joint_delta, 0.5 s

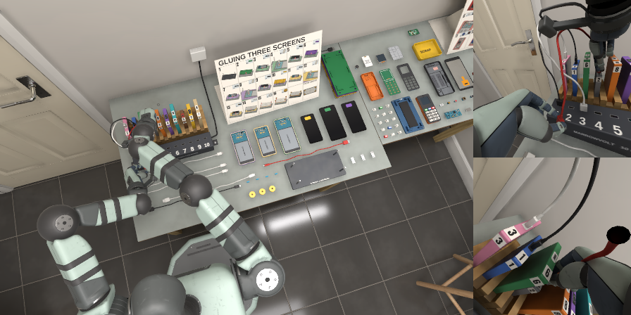R joints 106 -21 38 36 50 -13 -20, 681 20 136, 7 -11 -99, 100 -2 7, 0, tips 6 39 104, 16 34 102, 6 39 54, -8 36 47. L joints 118 11 47 120 63 41 75, 525 90 106, 44 -43 -79, -70 -71 0, 5, tips 14 -26 104, 14 -50 106, 6 -38 53, -9 -36 47. Torso joints 700. Base. Camera 176 -142 1253, 25 -9 -96, -28 -96 2

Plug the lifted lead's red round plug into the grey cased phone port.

R485494491483495492497500t508518493i502490494m500500499r500500500 L500501500498497499496495t501491498i501509497m500500500r500500500 B500500500
